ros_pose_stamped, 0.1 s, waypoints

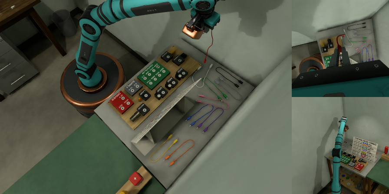R 653 557 390, -6 34 -94, 98 20 1, 11. Camera 1059 23 1019, -39 18 -90, 55 84 -7
pose: {position: {x: 0.6530, y: 0.5568, z: 0.3904}, orientation: {x: -0.624, y: -0.762, z: -0.112, w: 0.132}}
gripper: {position: 0.0107}

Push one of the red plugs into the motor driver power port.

pose: {position: {x: 0.6533, y: 0.5561, z: 0.3892}, orientation: {x: -0.625, y: -0.762, z: -0.105, w: 0.129}}
gripper: {position: 0.0000}
